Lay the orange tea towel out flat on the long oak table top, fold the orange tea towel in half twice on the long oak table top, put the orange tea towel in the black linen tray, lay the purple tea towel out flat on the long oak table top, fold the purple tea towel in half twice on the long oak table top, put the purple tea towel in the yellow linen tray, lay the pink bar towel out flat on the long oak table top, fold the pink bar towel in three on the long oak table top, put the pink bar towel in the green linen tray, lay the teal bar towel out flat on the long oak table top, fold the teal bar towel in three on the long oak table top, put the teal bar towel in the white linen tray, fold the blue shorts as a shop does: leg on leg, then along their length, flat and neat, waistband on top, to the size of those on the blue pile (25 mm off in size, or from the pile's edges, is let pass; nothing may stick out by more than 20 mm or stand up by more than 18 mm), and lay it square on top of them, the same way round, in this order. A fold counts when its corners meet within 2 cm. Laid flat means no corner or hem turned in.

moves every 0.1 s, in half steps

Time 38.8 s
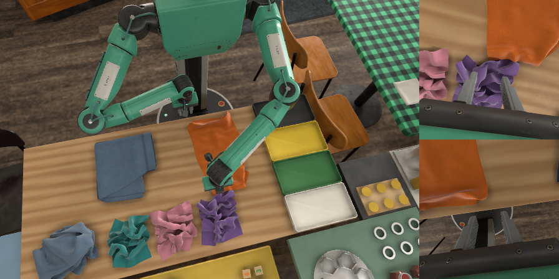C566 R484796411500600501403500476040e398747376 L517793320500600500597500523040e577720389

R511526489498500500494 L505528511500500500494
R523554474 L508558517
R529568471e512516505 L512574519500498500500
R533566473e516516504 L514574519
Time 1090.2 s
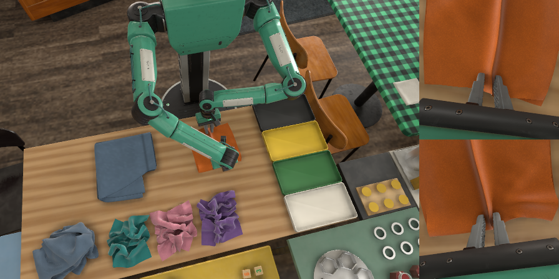C566 R525824358493597524596500528014e452731380 L512824400507597475404500473016e599753420

R498504502500500500497 L500508502500500500497
Le500498500
R498504502500500500497
L502508504502500500497
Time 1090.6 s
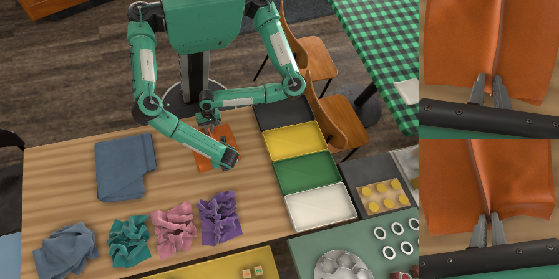C566 R525824358493597524596500528009e452731380 L512824400507597475404500472013e599752420

R500504502500500500497 L502508504
hold
L500508504500500500497
hold
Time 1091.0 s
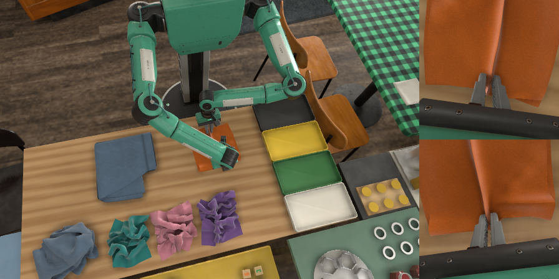C566 R525824358492597524596501528006e452731380 L512824400507597475404500472011e599752420

hold
R500504502500500498497 L500508504502500500496
R500504502500500498504 L500508504502500500496
L502508502500500500497
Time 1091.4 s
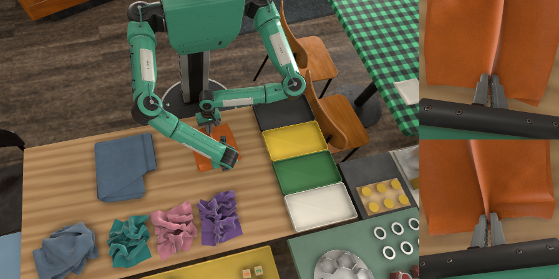C566 R525824359493597524596500528006e451731380 L512824400507597475404500472005e599752420

hold
L502508504
hold
hold
L502508504502500500504
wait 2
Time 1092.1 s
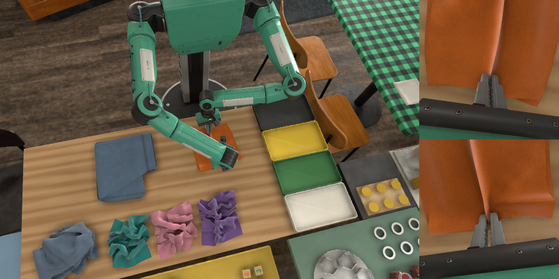C566 R525824359493597524596500528006e451731380 L512824400507597475404499472004e599752420

R500490500 L502494502
R500476502 L504478502
R500464502500500500504 L502466504
R498460502500500500504 L499462506
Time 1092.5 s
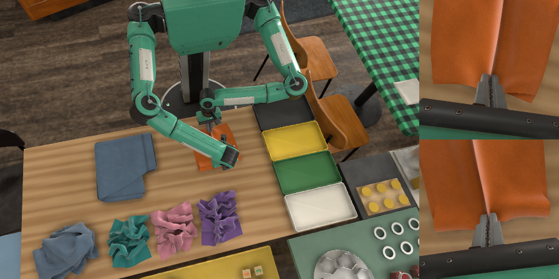C566 R525819358493597524596500528003e450729380 L513819400507597475404500472004e600750420

R498460502 L500462504
R498464500 L500466504
R500478500 L500480502
R500492500 L500492502
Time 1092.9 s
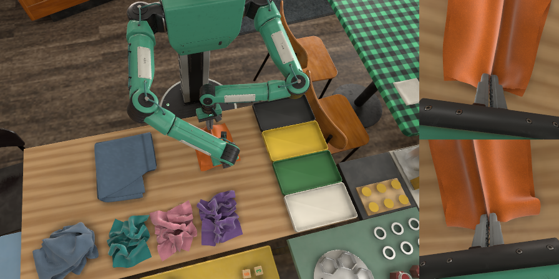C566 R525813359493597524596500528003e449725379 L513813400507597475404500472004e600747419

hold
hold
hold
R500476502 L500478504
R500454502 L500456504
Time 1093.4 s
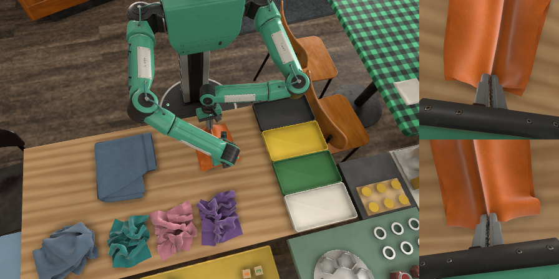C566 R525812359493597524596500528003e448724379 L513812400507597475404500472004e600746419

R500442502 L500444504e503466492
R498444502 L500444504
R496444502 L500444502
R496446502e494468501 L500444502
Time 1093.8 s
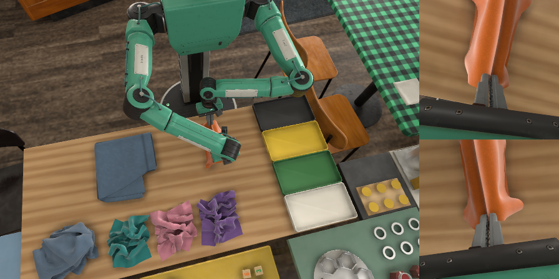C566 R524800359493597524596500528003e446718379 L513800400507597475404500472004e601739418

R496446502 L502446502
R496446504500502500500 L504448502500502498500
R489458509500514500500 L512460505500512498500
R483472514500526500504 L519472508500524500500
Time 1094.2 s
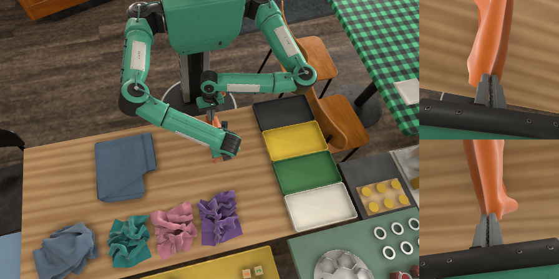C566 R523790359494597524597500524002e443711379 L514790400507597475403500476004e603733417

R480478516500530500500 L525482511500532500500
R482478516500532500500 L525482511500532500500
R480480518502532500500 L525482511500532500500
R478480518502532500500 L523482510500532500500
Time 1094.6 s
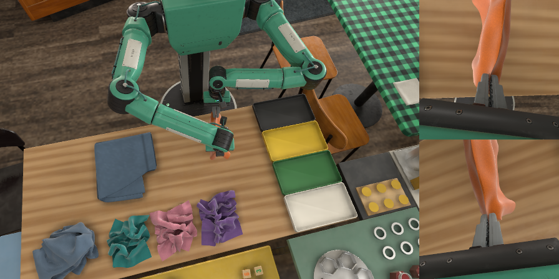C566 R519786362500597525600500501002e434708380 L519786402500597474400500499004e611730421

R478480518500532500500e465480505 L523482510500532500500
R480480518500532500500 L525482511500532500500
R480480518500532500500 L527480511500532500500
R478482518500532500500 L525480511500532500500
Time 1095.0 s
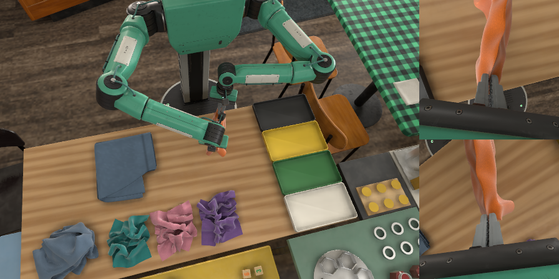C566 R515782366506597524597500477002e426704381 L525782404494597475403500523004e620727426

R478480516500532500500 L525480513500532500500
R481480514502532500500 L525482513502532500500
R480480516502532500500 L525480513502532500500
R480482518500532500500 L525480511500532500500
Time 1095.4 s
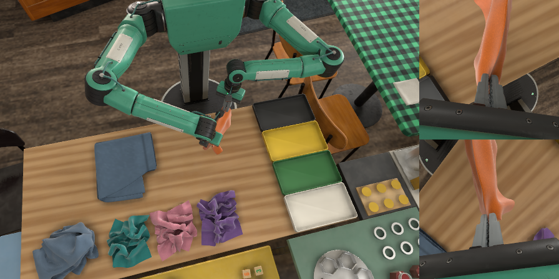C566 R510778369512597523589500454002e418701384 L530778406488597478411500546004e628724432

R482482520500530500500e471480513 L520482504500530500500
R486484525500530500500 L517486496500530500500e520488520
R487486527500530500500 L515486491500530500500
R489486527500530500500 L513486491500530500500
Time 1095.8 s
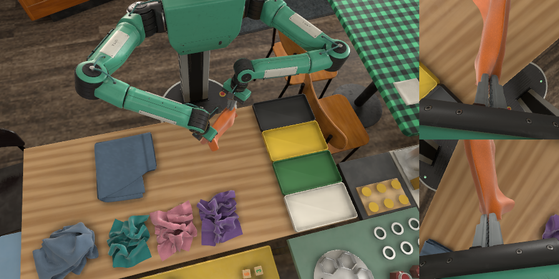C566 R507775374517597519576500435002e411696387 L534775405483597481424500565004e633721437

R489486527500530500500 L513486493500530500500
R489486527500530500500 L513486491500530500500
R489484527500530500500 L513486491500530500500
R489486525500528500500 L513486491500530500500
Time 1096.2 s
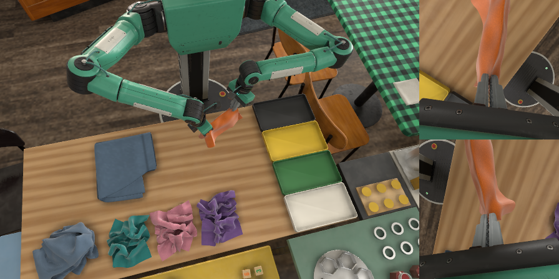C566 R505772379521597515560500420002e406692389 L537772403480597485440500580004e636721440

R487486525500528500500 L515486489500530500500
R487486527500530500500e482478516 L515486489500528500500
R487484527500530500500e484476517 L515484491500528500500
R489484529500530500500e484480515 L515482493500530500500
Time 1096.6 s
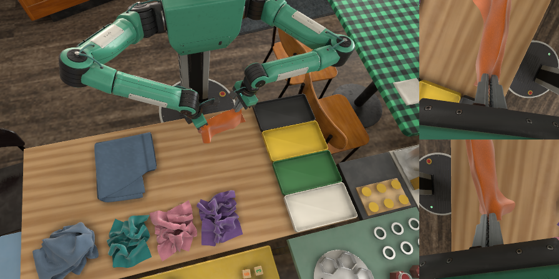C566 R502769384524597510541499409002e402688393 L540769400477597490459500591004e638721443

R487484527500530500500e484480515 L515484493500530500500
R487486525500528500500e486482515 L515488493500528500500
R492490517500516500500e491490507 L508492497500518500500
R497496508500506500500e498498502
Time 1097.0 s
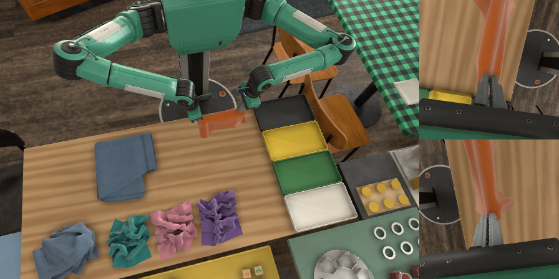C566 R500767389525597505524499403002e399684396 L543767399475597494477500597004e639720444

Re502500498
hold
hold
hold
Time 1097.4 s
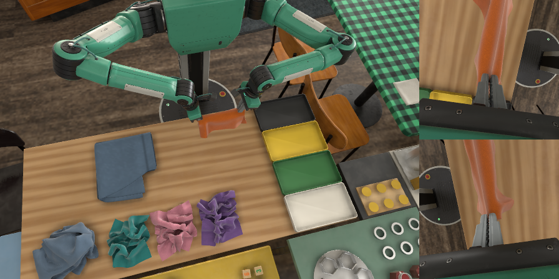C566 R500767389526597505523499403002e399683396 L543767399475597495477499597004e639720444

hold
hold
hold
hold
